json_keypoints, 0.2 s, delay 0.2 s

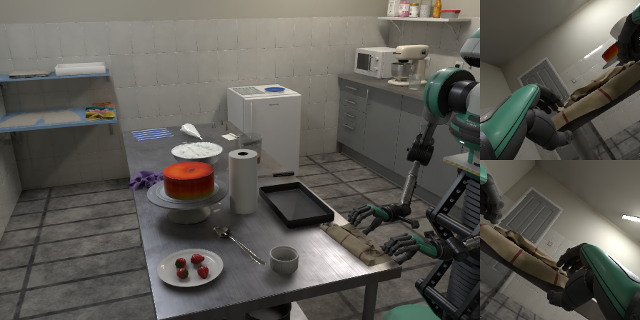R 458 -91 837, 86 11 -50, 50 6 87, 47, tips 15 16 124, 21 78 125, 4 78 125, -13 79 122, -28 81 109. L 461 95 835, 85 -15 -50, -50 8 -86, 47, tips 15 -16 125, 21 -78 126, 4 -78 125, -13 -78 122, -27 -81 109. Base. Camera 1298 1045 1594, -30 -89 -34, -94 33 -1
{"right": {"points": [354.8, -103.8, 896.7, 441.2, -93.0, 807.6, 474.5, -88.7, 865.5], "thumb": [15.2, 15.9, 124.2], "index": [20.9, 77.8, 125.3], "middle": [4.0, 77.9, 125.0], "ring": [-12.7, 79.1, 122.0], "little": [-27.9, 80.6, 109.2]}, "left": {"points": [359.3, 112.4, 895.3, 444.8, 97.2, 805.9, 478.2, 92.1, 864.1], "thumb": [14.6, -15.7, 124.6], "index": [21.1, -78.0, 125.6], "middle": [4.0, -77.9, 125.2], "ring": [-12.6, -78.3, 121.9], "little": [-27.5, -80.8, 109.0]}, "base": [0.0, 0.0, 0.000]}

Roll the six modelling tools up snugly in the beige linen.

{"right": {"points": [363.7, -103.8, 899.7, 449.9, -93.0, 810.4, 483.4, -88.7, 868.6], "thumb": [15.5, 15.7, 124.2], "index": [20.9, 77.9, 125.2], "middle": [4.0, 78.1, 125.0], "ring": [-12.6, 79.4, 122.0], "little": [-27.9, 80.8, 109.2]}, "left": {"points": [369.3, 112.3, 898.0, 454.7, 97.3, 808.4, 488.4, 92.0, 867.1], "thumb": [14.7, -15.2, 124.6], "index": [21.0, -78.2, 125.6], "middle": [4.1, -78.1, 125.2], "ring": [-12.5, -78.6, 121.9], "little": [-27.0, -80.8, 108.9]}, "base": [0.1, 0.0, 0.000]}
